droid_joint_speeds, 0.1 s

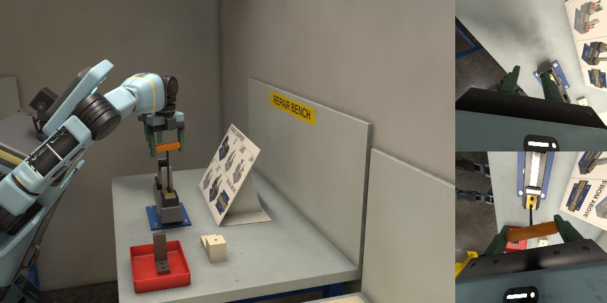R joints 163 -5 -108 63 -42 93 123, 478 71 1140, 0 1 -100, 87 50 0, 89. L joints 151 70 -88 109 -68 115 -81, 410 381 1101, 1 0 -100, 82 -58 0, 46. Torso joints 364. Base. Camera 568 -1381 1546, 7 96 -28, 100 -8 -2

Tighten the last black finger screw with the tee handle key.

[-0.23, 0.00, 0.40, -0.04, -0.41, 0.20, -2.03, 0.28, 0.00, 0.02, 0.00, 0.01, 0.00, 0.00, 0.00, 0.59, 0.001, 0.000, 0.000, 0.00]
